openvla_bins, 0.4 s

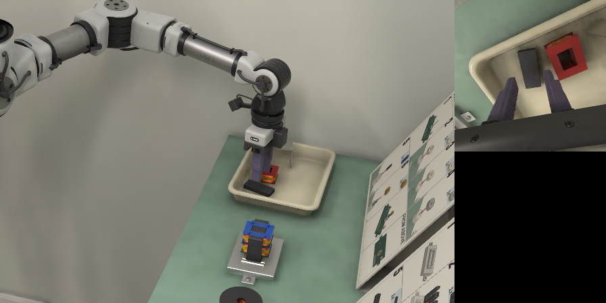R 74 42 1648, -7 86 51, 45 -43 78, 36. Camera 921, 7 -86 -51

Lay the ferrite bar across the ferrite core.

128 134 133 128 134 132 84
